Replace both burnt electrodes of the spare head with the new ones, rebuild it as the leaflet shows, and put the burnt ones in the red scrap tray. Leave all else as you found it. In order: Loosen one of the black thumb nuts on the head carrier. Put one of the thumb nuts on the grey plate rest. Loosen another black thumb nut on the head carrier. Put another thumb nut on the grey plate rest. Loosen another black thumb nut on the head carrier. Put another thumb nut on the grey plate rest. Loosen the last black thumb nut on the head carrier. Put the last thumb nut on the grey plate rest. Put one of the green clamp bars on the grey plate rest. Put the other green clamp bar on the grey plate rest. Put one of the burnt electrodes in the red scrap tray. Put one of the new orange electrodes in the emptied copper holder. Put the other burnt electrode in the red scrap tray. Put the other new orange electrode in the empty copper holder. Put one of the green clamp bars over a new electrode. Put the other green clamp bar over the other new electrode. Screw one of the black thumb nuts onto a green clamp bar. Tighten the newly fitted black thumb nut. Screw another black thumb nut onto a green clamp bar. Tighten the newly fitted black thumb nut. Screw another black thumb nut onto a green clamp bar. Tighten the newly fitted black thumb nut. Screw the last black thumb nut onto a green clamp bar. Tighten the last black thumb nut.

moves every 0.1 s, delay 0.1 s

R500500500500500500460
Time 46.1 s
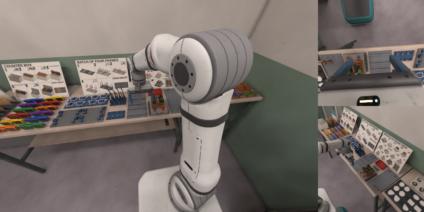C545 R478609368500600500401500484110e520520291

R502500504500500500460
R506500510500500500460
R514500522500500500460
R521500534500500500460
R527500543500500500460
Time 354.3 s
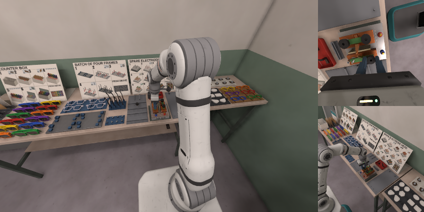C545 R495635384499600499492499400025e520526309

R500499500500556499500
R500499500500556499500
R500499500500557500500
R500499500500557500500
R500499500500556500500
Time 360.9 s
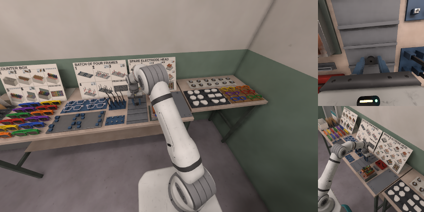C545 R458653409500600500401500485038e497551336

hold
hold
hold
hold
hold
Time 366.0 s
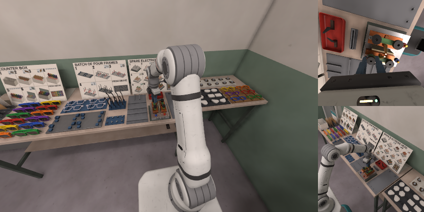C545 R493635399499600500536500407025e517532320

R499502500500557500500
R499502500500556500500
R499502500500556500500
R499502501500556500500
R499502501499556500500
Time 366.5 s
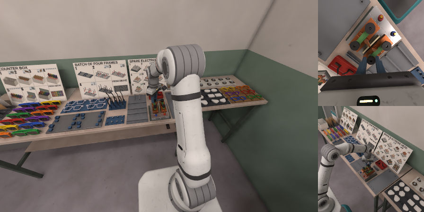C545 R494635399500600500438500421025e517532320

R499502501500556500500
R499502501500557500500
R500502501500557500500
R500502501500556500500
R500502501500556500500
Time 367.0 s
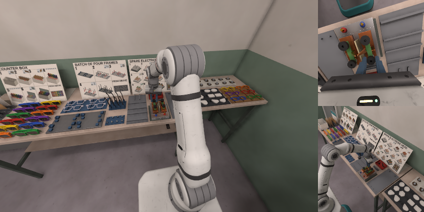C545 R494635399500600500401500512025e517532320

R500502501500556500500
R500502501500556500500
R501502501500557500500
R501502501500557500500
R501502501500556500500
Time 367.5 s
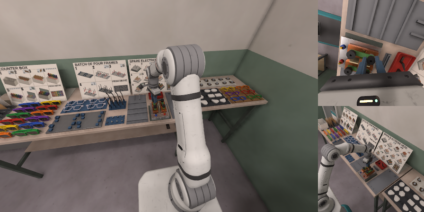C545 R494635398500600500459500591025e517532320

R501502500499556500500
R501502500499556500500
R501502500499556500500
R501502500499557500500
R501502500499553500515
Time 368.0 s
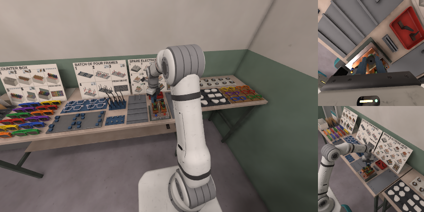C545 R494635398500600500557500582025e517532320

R501501499499533500506
R501501499499513500500
hold
R500500500
hold
hold
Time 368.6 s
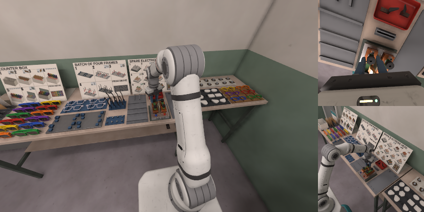C545 R494636398500600499585501553031e517532320

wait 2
R500500500500477500500
R500500500500454500500
R500499500501445500500
R500499500501445500500
R500499499500445500500
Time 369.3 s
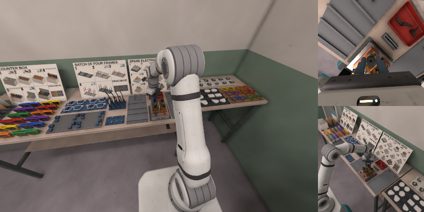C545 R494636398500600499546500589031e517532320

R500500500499444500500
R500500500500444500500
R500500500500445501500
R500499499500445501500
R500499500500444500500
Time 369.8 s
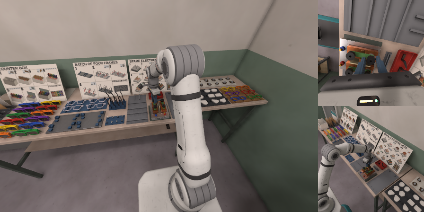C545 R494635398500600500448500585031e517532320

R500499500500444500500
R500500500500444500500
R500500500500445500500
R500500500500445500500
R500499500500444500500
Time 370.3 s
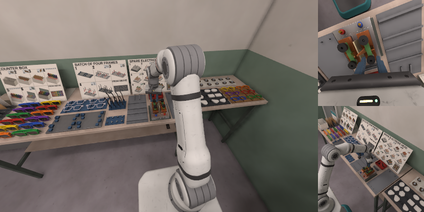C545 R494635399500600500400500499031e517532320

R500499500500444500500
R500499500500445500500
R500500500500445500500
R500500500500444500500
R500499499500444501500
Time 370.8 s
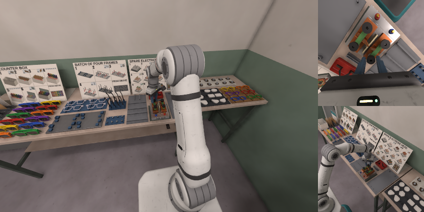C545 R493635399500600500449500414031e517532320

R500499499500445501500
R501499500500445500500
R500500500501444500500
R500500500501444500500
R500499499500445500500
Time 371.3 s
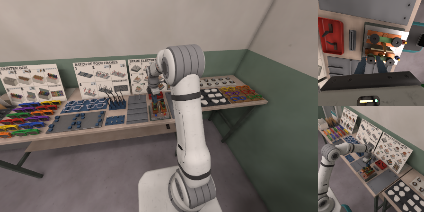C545 R493635398500600499547500412031e517532320

R500499500500445500500
R500500500500444501500
R500500500500448501489
R500500500500467500500
hold
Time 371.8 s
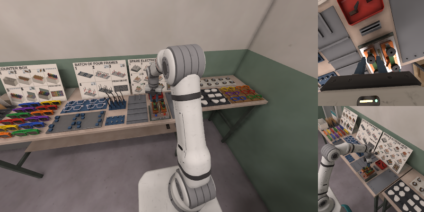C545 R493635398499600499599500484031e517532320

hold
hold
R500499500500500500500
R500499500500504500500
R500499500500523500500
R500499500500543500500
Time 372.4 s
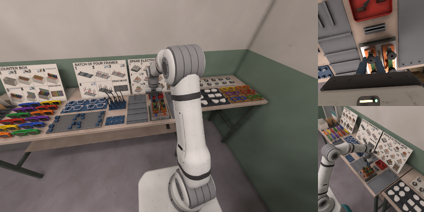C545 R493635398500600499600500502024e517532320

R500500500500553500500
R500500500500555500500
R500500500500556499500
R500500500500556499500
R500499500500556500500
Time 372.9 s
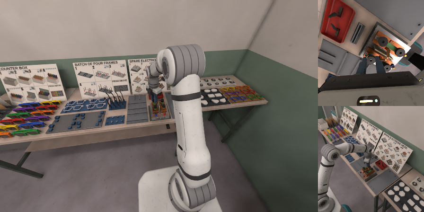C545 R493635398499600500562500422024e517532320

R500499500500556500500
R500499499500556500500
R500499499500555500500
R500499500499555500500
R500499500499556500500
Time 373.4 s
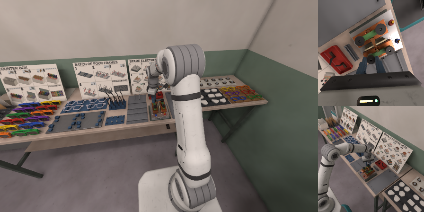C545 R493635399500600500465500406024e517531319

R500499500500556500500
R500499499500555500500
R500499499500555500500
R500499499500556500500
R500499499500556500500
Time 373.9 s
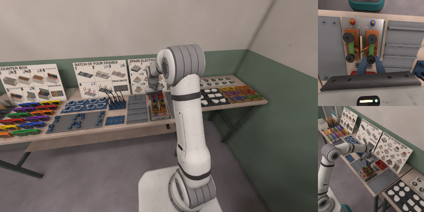C545 R494635399500600500402500481024e517532320

R500499499500556500500
R500499499500556500500
R500499499500555500500
R500499499500555500500
R500499499499556500500
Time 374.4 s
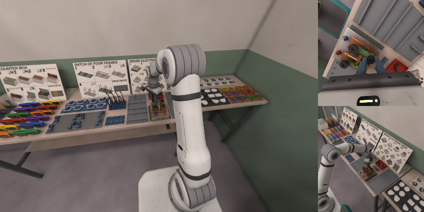C545 R494635398500600500434500575024e517532320

R500499499499556500500
R500499499500556500500
R499499499500555500500
R499499499499555500500
R500499500499556500500
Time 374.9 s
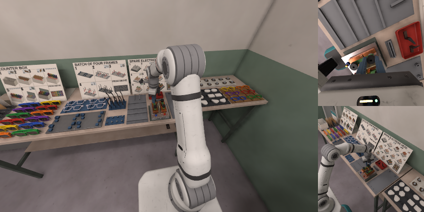C545 R494635398500600500520500598024e517532320

R500499500500552500514
R500499500500533500506
R500499500500512500500
hold
hold
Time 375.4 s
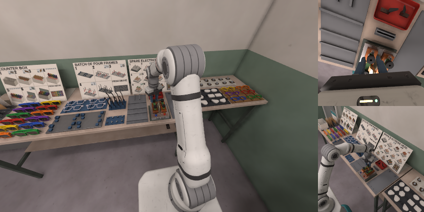C545 R494635398500600499585500553030e517532320

R500500499
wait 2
R500500500
R500500500500497500500
R500500500500478500500
R500500500500456500500
R500500500500446500500
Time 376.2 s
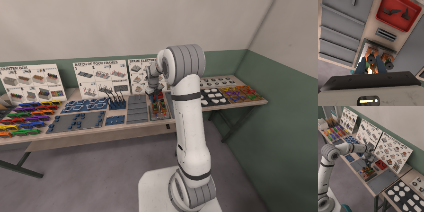C545 R494635398500600499577500564030e517532320

R500499500500445500500
R500499500500445500500
R500500500500444500500
R500500500500444501500
R500500500500444501500
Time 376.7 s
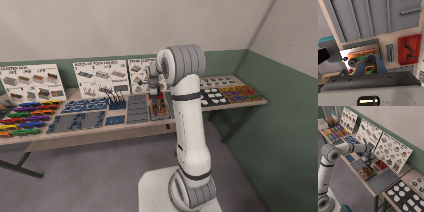C545 R494635398501600500486500599030e517532320

R501500500500445500500
R500500499500445500500
R500500499500444500500
R500499500500444500500
R500499500500445500500
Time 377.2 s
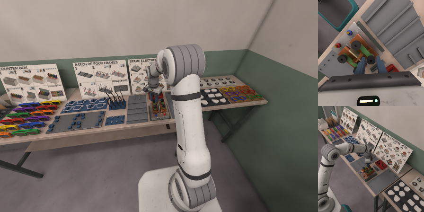C545 R494635398500600500408500539030e517532320

R500500500500445500500
R500500500500444500500
R500500500500444500500
R500500500500445500500
R500500500500445500500
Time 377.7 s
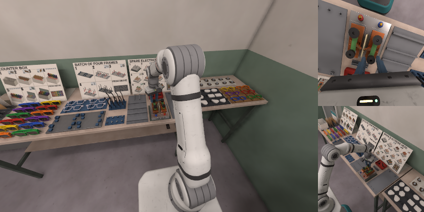C545 R494635399500600500419500441030e517532320

R500500500500444500500
R500499500500444500500
R500499500500445501500
R500499500500445501500
R500500500500444500500
